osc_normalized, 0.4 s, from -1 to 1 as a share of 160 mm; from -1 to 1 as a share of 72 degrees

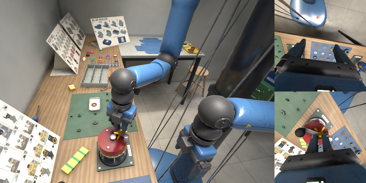R 350 33 173, 0 0 -100, -84 54 0, 19. L 159 202 192, 0 0 -100, 0 100 0, 94. Base. Camera 407 399 645, -22 -76 -61, -97 21 9

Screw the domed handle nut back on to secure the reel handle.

[0.001, 0.001, -0.001, 0.000, 0.000, -0.611, 1.00, 0.000, 0.000, 0.000, 0.000, 0.000, 0.000, -1.00, 0.000, 0.000, 0.000]
